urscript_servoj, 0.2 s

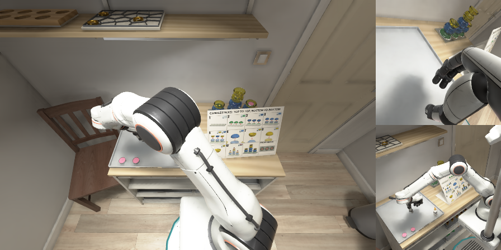R joints -54 36 91 -62 87 105, 504 371 144, 2 -1 -100, 51 -86 2, 51, tips 21 31 177, 33 103 178, 9 103 178, -14 57 94, -30 55 85. Torso joints 586. Base. Head 0 50. Camera 18 159 828, 64 0 -77, 0 -100 0
servoj([-0.9346, 0.6327, 1.5840, -1.0847, 1.5187, 1.8304])
rq_move(160)
set_thumb([0.021, 0.031, 0.177])
set_index([0.033, 0.103, 0.178])
set_middle([0.009, 0.103, 0.178])
set_ring([-0.014, 0.057, 0.094])
set_little([-0.030, 0.055, 0.085])
set_torso([0.586])
set_base([0.000, 0.000, 0.0000])
set_head([-0.0012, 0.8808])

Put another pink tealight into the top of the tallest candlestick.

servoj([-0.9999, 0.6942, 1.5138, -1.0512, 1.5909, 1.8712])
set_thumb([0.022, 0.030, 0.177])
set_ring([-0.014, 0.058, 0.094])
set_little([-0.030, 0.056, 0.084])
